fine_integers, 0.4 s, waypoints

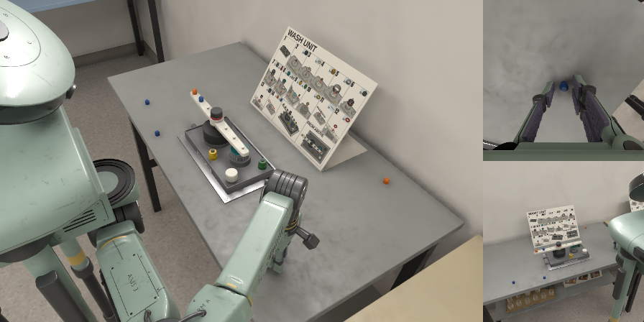R 540 -182 22, 0 0 -100, -91 -42 0, 32. Base. Camera 214 -572 824, 36 63 -69, 87 -50 0
53960,-18193,2187,-26424,16939,3,3166,0,0,0

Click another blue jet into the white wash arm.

53965,-18201,2041,-26418,16944,-13,866,9,6,0
